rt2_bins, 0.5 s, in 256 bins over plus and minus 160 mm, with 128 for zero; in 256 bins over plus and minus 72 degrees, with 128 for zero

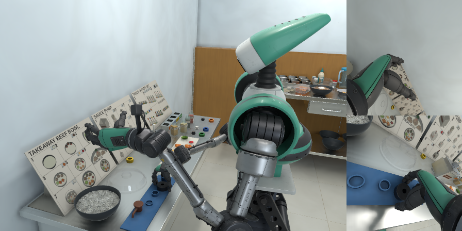R 397 -94 22, 0 0 -100, 89 -46 0, 71, tips 15 3 125, 24 87 126, 7 89 125, -10 41 66, -21 39 59. L 478 248 471, 56 -83 10, -81 -51 28, 96, tips 15 12 123, 21 -106 124, 4 -106 125, -13 -107 122, -28 -104 102. Base. Camera 83 987 797, 22 -91 -35, -97 -24 1

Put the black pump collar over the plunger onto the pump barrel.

0 128 128 128 128 128 128 94 128 132 128 128 124 128 128 123 128 128 128 129 128 128 129 128 128 128 128 128 128 0 128 128 128 128 128 128 128 128 128 128 128 128 128 128 128 128 128 128
